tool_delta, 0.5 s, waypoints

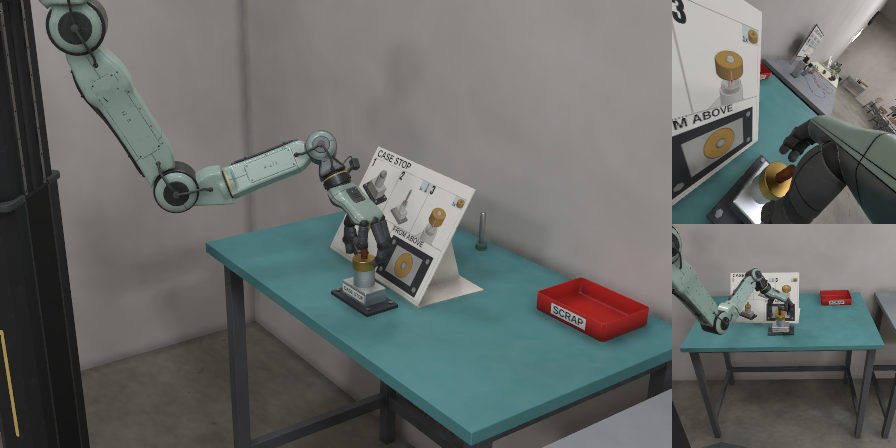R 62 784 1886, 0 100 0, 69 0 -72, 76, tips 20 8 149, 31 104 150, 8 102 150, -13 48 80. Base. Camera 907, 0 35 94, 100 1 0

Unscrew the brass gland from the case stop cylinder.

R499499515500500500485t500507500i500491500m500490500r500500500 B500500500
